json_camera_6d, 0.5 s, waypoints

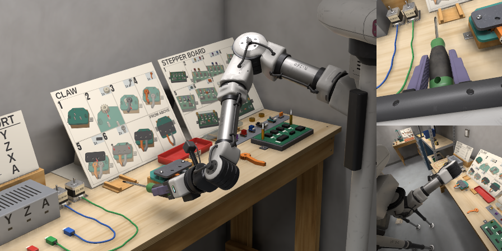R -68 165 1640, -66 24 71, 66 -26 70, 33. Camera 796, -3 -94 -35
{"arm": {"position": [-0.068, 0.165, 1.640], "rotation": [-0.353, -0.936, -0.017, 0.661, -0.262, 0.703], "gripper": 0.033}}

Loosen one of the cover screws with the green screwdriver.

{"arm": {"position": [-0.076, 0.051, 1.621], "rotation": [-0.508, -0.730, 0.457, 0.775, -0.155, 0.613], "gripper": 0.000}}
